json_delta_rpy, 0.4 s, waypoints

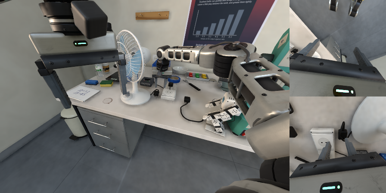R 595 -387 98, 15 -9 -98, 51 86 0, 45. L 340 -28 279, 0 0 -100, 0 100 0, 110. Camera 119 -39 404, 74 -37 -56, -44 -90 0

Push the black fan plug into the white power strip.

{"right": {"position": {"x": 16.2, "y": 13.6, "z": -13.8}, "rotation": {"roll": -0.1, "pitch": -0.2, "yaw": -4.2}}, "left": {"position": {"x": 0.2, "y": 0.0, "z": 0.6}}}
